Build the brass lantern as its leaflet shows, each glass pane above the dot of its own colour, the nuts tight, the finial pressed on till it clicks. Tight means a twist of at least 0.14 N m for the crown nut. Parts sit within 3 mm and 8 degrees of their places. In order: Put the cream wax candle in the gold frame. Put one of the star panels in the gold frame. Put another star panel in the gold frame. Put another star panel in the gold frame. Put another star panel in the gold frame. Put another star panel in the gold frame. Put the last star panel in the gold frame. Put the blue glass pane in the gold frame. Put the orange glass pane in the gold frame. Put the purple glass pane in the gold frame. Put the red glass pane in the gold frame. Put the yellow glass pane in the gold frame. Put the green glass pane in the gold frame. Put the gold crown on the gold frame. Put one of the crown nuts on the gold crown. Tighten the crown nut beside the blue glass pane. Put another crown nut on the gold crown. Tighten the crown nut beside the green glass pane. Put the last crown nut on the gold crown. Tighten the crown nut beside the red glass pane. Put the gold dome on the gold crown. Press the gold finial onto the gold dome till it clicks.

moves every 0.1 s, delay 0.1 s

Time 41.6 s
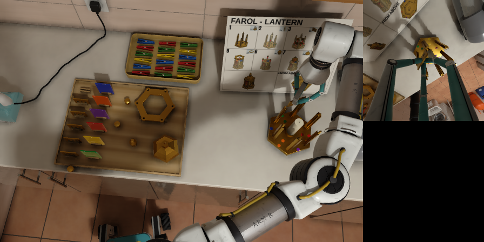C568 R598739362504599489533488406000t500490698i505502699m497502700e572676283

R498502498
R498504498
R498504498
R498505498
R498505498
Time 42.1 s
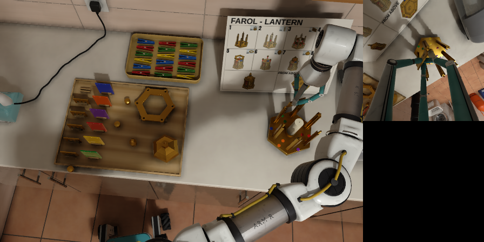C568 R598741362502599490532489406000t500490698i505502699m497502700e572676282

R498506499
R499507499
R499508499t500512496
R499508498
R499508498
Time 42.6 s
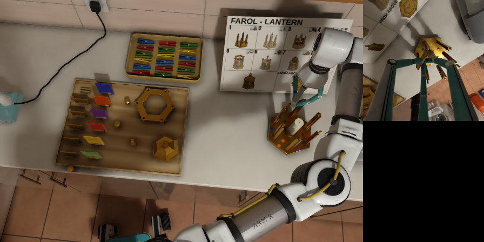C568 R598745362502599490532489406000t500490698i505502699m497502700e572677282

R499506498
hold
hold
hold
hold
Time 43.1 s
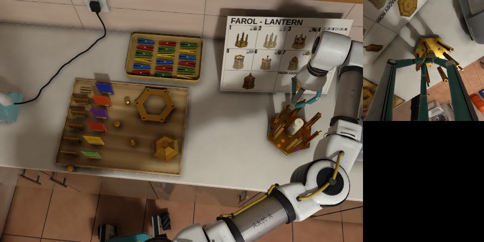C568 R598747361502599490532489406000t500490698i505502699m497502700e572678282

hold
hold
R499499498
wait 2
R499500498
R498501498501499500500
R498504498502499500500
R498505498503500500500
R499506498504500500500
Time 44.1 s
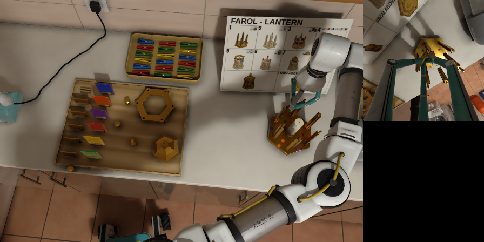C568 R598749361502600491533491406000t500490698i505502699m497502700e573678280

R499506497505500500500
R499507497505500500500
R498508497505500501500
R499509497504500501500
R499510497504500501500
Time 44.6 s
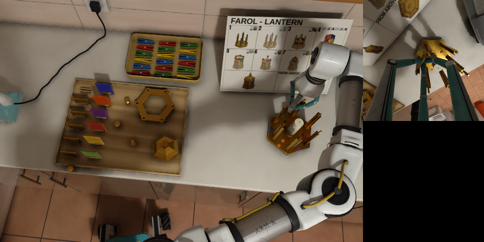C568 R598753361502600498533497406000t500490698i505502699m497502700e575678276

R499510498m518489491
R499510498503500500500
R499508499
R499507499501500500500
hold
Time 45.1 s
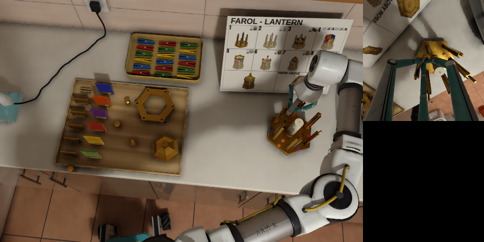C568 R598757361501600501533500406000t500490698i505502699m497502700e576678273

hold
hold
hold
R498503498
R498508498
R498513498
